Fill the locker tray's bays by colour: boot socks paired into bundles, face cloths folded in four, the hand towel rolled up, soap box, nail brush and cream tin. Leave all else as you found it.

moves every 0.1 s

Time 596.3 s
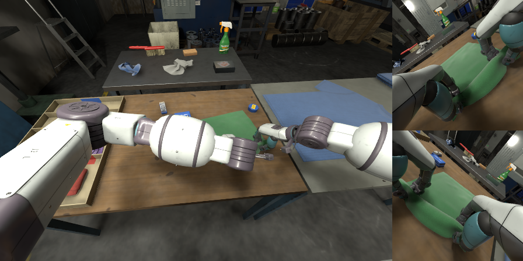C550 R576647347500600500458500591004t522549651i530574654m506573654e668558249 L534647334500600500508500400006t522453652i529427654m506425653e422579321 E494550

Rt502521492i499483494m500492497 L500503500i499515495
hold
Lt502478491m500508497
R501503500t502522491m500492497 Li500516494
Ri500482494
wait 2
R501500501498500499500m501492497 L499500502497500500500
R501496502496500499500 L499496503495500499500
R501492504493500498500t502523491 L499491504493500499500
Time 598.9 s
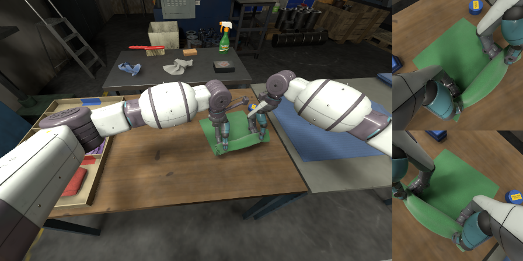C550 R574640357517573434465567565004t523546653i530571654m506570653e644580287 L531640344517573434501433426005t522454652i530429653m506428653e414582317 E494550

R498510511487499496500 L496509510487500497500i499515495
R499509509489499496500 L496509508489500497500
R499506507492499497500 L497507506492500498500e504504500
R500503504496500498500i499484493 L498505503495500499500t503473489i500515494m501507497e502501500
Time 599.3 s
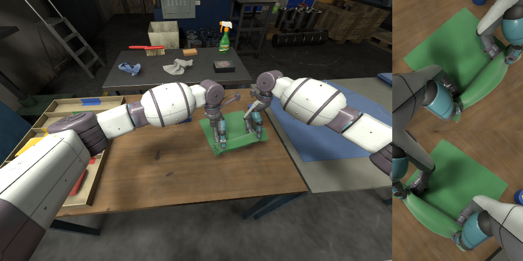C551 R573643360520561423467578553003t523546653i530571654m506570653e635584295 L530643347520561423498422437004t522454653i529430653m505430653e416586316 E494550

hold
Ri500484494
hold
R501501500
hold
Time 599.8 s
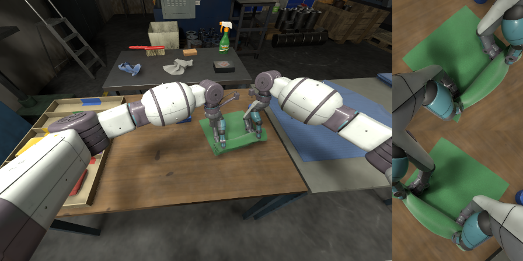C550 R573643360521560423468579553003t523546653i531570654m506569653e634584296 L530643347520560423498421439004t522455653i530430653m506430653e417585317 E494550

hold
R500500501 L499501502
R499500503 L499501504
R498500505 L499501507500500500500
R498500507 L499501508m500506498
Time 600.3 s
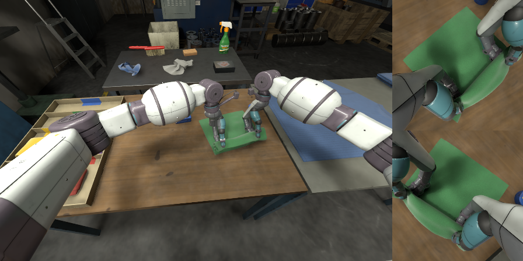C550 R572643362521560423468579553003t523546653i531570654m506569653e634584297 L530643349520560423498421439004t522455653i530430653m506430653e417585317 E494550

R498500507 L499501508
R498500506 L498501507
R498500504 L498501507i499515494
R498500503 L498501505
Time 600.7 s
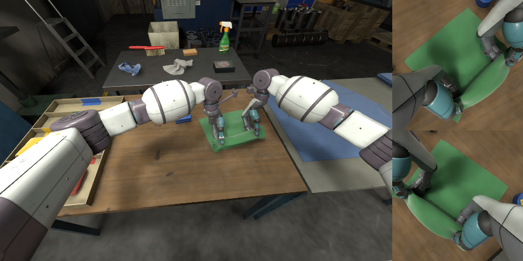C550 R571643364521560423468579553003t523546653i531570654m506569653e632584299 L529643352520560423498421438004t522455653i530430653m506431653e418585318 E494550

hold
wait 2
R501500500t501522492i499487495m501495498 L500500500t502477491i500513495m501504498
R502499499t501520493i499489496m501496499 L500499499t502479492i500511496
Rt500514495i499493497m500498499 L500498498t501484495i500508498m500501500
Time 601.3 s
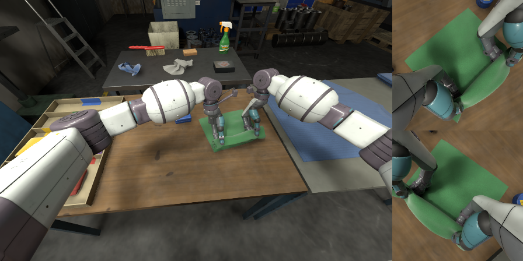C551 R572642364521560423468579553004t523546653i530570654m506570653e632584299 L529643352520560423498421438005t522455653i530430653m506430653e418585318 E494550

R501498498t499505498i499498499m500501500 L501497497t500495499i500501500m500499501
R501497498t498494500i500505501m500507501 L500496497t499505500i500494501m500493501
R502496498t498497500i500502501m500503501 L500495497t499502500i500497501m500497501
R502497498t499494500i500505501m500506501 L499496498t499505500i500495501m500495501
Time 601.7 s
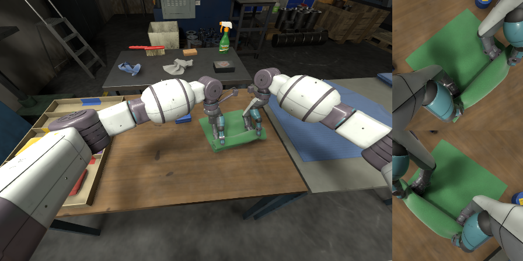C550 R572641363521560423468579553012t521542653i530575655m506575654e633584298 L529641351520560423498421438013t522459653i530425655m506425655e417584318 E494550

R501497498t499496500m500502500 L500497498i500498500m500498500
R501497498t500495500i500506500m500505500 L500498498t500505500i500495500m500496500
Rt500493500i500506499m500506500 L500498498t500507500i500494500m500494500
Rt500493500i500507499m500508500 Lt500507500i500493500m500492500
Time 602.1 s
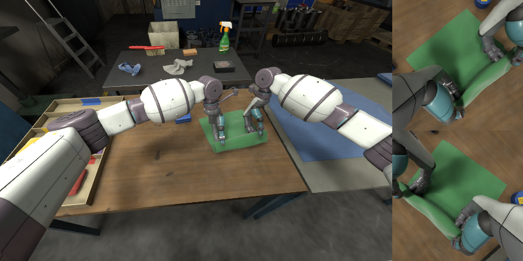C551 R573640362521560423468579553026t521535653i530581654m506581654e633583297 L529640350520560423498421438026t521465653i530419655m506419655e417584318 E494550

Ri500505500
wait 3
Rm500502501
hold
Lm500498500
hold
R500500501t501499500m500503500 L500499502t500501500i500499500
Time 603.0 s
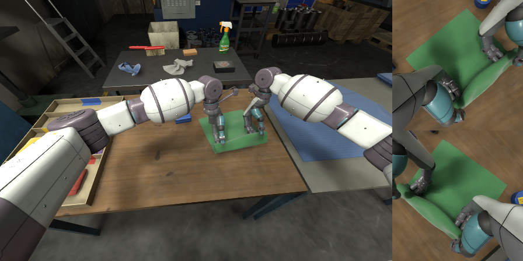C550 R573640362521560423468579553033t521531653i530585655m506585655e633583298 L529640350520560423498421439033t521469653i530415655m506415654e417584318 E494550

R499498503 L499498504
R498496506m499504500 L498496507m500497501
R497494508t500499500 L498495508
R497493506503500501500t500498500i500502500m500502500e502494501 L498493506503500500500t500502500i500498500m500499500
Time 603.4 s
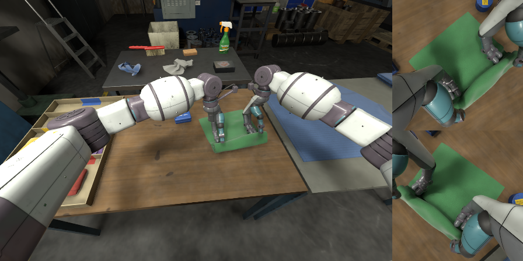C551 R572638365521560423468579553036t521530653i530585655m505588654e632583299 L528638352520560423498421438036t521469653i530414655m506412655e417583318 E494550

R499492501508500502500m501500500 L499492501508499502500
R502491496513500504500t500497500i500503500m501500500 L501491497513499503500t501503500i500498500m500499500
R502490492516500505500t500498500 L503490494516500504500e490485503
R503491491517500505500t500497500i500502500m500502500 L503492494517500505500t500503500i500498500m500498500
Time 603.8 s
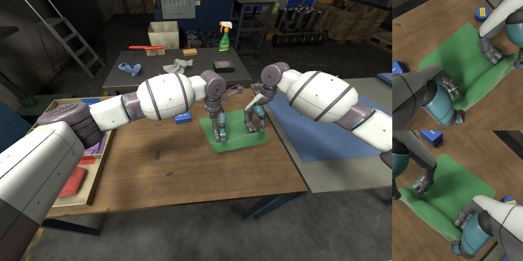C550 R572635364518574435464566566041t521527653i530589655m506589654e639580293 L528635352518574435502434425040t522472653i530412655m506412655e414579319 E494550

R502493491517500505500 L502494494518500505500t500502500m500498500
R502496491517500505500i500502500 L502496493517500505500t500502500i500498500m500498500
R502497491518500505500 L503498493517500505500
R502498491518500505500t500498500i500502500m500501500 L503498493517500505500t500502500i500498500m500498500
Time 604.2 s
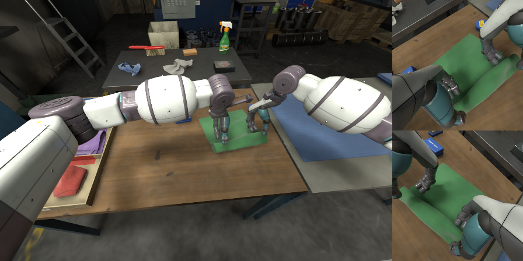C551 R572634361513589456461546580044t521526653i530591655m506591654e650576280 L529635350512589455506454411044t521474653i530410655m506409655e412574320 E494550

R502499490517500506500 L504498492518501505500
R502501490517500506500m500502500 L503499491518501505500e503491504
R502501491518501506500 L502500491517500505500t500501500e504491504
R503502491518501505500t500499500i500501500 L501501491517500505500t500501500i500499500m500499500e506493504
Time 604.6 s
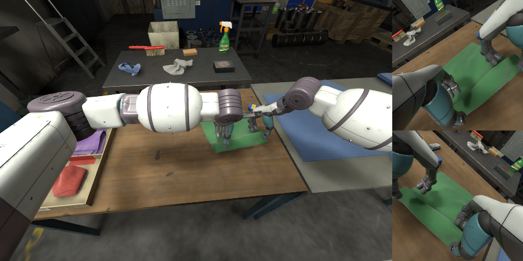C551 R572634359506598479459522588047t521524653i530592655m506592655e659571266 L530634348506597479508478403047t521476653i530408655m506408655e413571321 E494550

R503502491518500505500 L502501490517500505500e508496504
R503503492516500505500t500499500i500501500m500501500 L502502491516500504500t500501500i500499500
R502502494512500504500 L502502493512500504500
R502502497508500503500 L501502495508500503500
